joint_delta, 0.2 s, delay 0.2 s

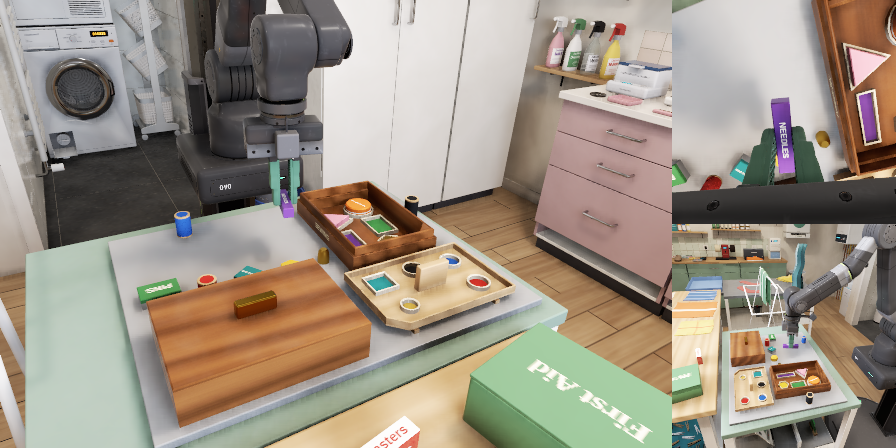R joints -1 36 87 -1 57 12, 551 -62 110, 0 -1 -100, 19 98 -1, 15. Torso joints 455. Base. Camera 1202 -292 435, -79 39 -48, 43 90 2

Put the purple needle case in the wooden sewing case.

R410540444506517482494 B500500500
